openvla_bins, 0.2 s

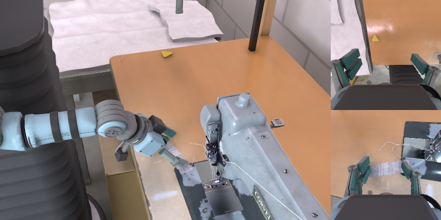R 23 98 900, 58 35 74, 40 67 -63, 80. L 23 -319 1084, 0 76 65, 25 63 -73, 120. Camera 1442, 0 -76 -65

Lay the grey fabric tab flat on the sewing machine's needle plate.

129 130 126 128 132 129 171 128 128 128 128 128 128 255
